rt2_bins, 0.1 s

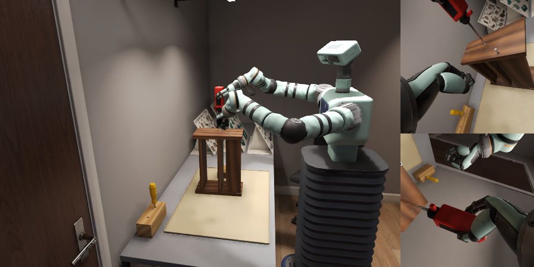R 590 18 546, 83 -21 -52, 29 95 8, 37, tips 5 13 104, 19 61 105, 5 64 105. L 557 199 408, 4 -3 -100, -77 64 -5, 0, tips 29 -54 86, 17 -35 53, 5 -33 53. Base. Camera 370 1484 821, 21 -93 -31, -98 -21 -4

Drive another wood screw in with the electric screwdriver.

0 128 128 127 128 128 128 187 128 128 128 128 128 128 128 128 128 128 128 128 128 128 128 255 128 128 128 128 128 128 128 128 128 128 128 128
